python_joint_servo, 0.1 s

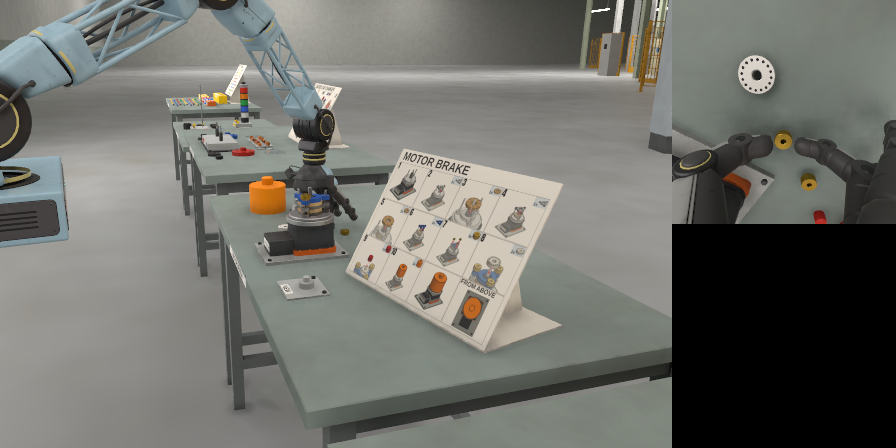R joints -19 57 7 83 -9 41 7, 770 314 15, 0 0 -100, 92 39 0, 25, tips 0 -25 157, 30 124 157, 0 23 160, -30 124 157. Torso joints 530. Base. Camera 186 -1097 472, 40 87 -28, 91 -42 0
arm.servo_j([-0.336, 0.987, 0.126, 1.440, -0.160, 0.721, 0.128])
arm.gripper.move(0.025)
arm.move_thumb(0.000, -0.025, 0.157)
arm.move_index(0.030, 0.124, 0.157)
arm.move_middle(0.000, 0.023, 0.160)
arm.move_ring(-0.030, 0.124, 0.157)
torso.move(0.530)
base.move(0.000, 0.000, 0.000)

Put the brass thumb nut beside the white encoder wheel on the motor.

arm.servo_j([-0.336, 0.989, 0.126, 1.439, -0.160, 0.720, 0.128])
arm.gripper.move(0.021)
arm.move_thumb(0.000, -0.021, 0.157)
arm.move_index(0.030, 0.125, 0.156)
arm.move_middle(0.000, 0.020, 0.160)
